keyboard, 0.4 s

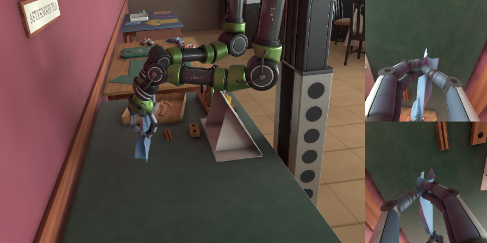R -189 556 1304, -2 100 0, 100 2 2, 0, tips 0 -14 144, 12 -2 144, -12 -3 145. L -183 563 1115, -2 100 0, -99 -2 -11, 0, tips 0 -1 143, 12 -17 144, -12 -11 147. Base. Camera 743, -3 42 90, 100 7 0

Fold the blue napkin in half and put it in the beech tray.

R> a13 f17 s20 q1 L> a9 f20 s19 q1 j1
